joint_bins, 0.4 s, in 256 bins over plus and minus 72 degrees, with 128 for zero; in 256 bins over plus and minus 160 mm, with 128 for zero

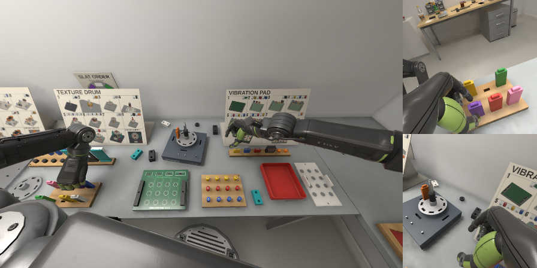R joints 91 38 -104 107 -112 35 -116, 479 -6 164, -17 38 -91, 91 42 0, 28, tips 15 17 124, 15 77 125, 6 43 74, -10 40 66, -21 39 59. L joints 76 92 -107 98 85 -102 -147, 177 575 73, -12 36 -93, 95 30 0, 14, tips 15 -26 124, 15 -67 126, 7 -44 74, -10 -40 66, -21 -39 60. Torso joints 447. Base. Camera 98 22 614, 64 16 -75, 25 -97 0

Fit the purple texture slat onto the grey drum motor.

128 128 128 128 128 128 128 74 128 128 128 128 128 128 128 128 128 128 128 128 128 128 128 128 128 128 128 128 128 128 10 128 122 128 129 136 128 128 128 128 128 128 128 128 128 128 128 128 128 128
